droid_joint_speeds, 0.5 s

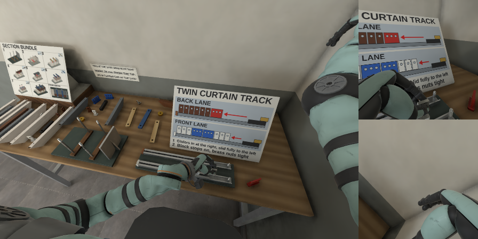R joints 94 12 63 63 98 125 100, 619 -365 441, 0 0 -100, 100 0 0, 81, tips 13 -10 103, 18 89 104, 3 89 105. L joints 11 21 -51 120 18 -57 92, 333 -65 89, 1 -74 -67, -99 7 -8, 1, tips 13 -32 104, 17 -45 105, 3 -45 105. Torso joints 335. Base. Head 12 46. Camera 94 15 623, 65 14 -75, 20 -98 -1

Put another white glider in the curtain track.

[0.00, 0.00, 0.00, 0.00, 0.00, 0.00, 0.00, 0.00, 0.000, 0.000, 0.000, 0.000, 0.000, 0.000, 0.000, 0.000, 0.000, 0.00, -0.08, -0.08, -0.20, -0.17, 0.18, 0.01, 1.00, 0.000, 0.000, 0.000, 0.000, 0.000, 0.000, 0.000, 0.000, 0.000, 0.000, 0.000, 0.000, 0.000, 0.00, 0.00]
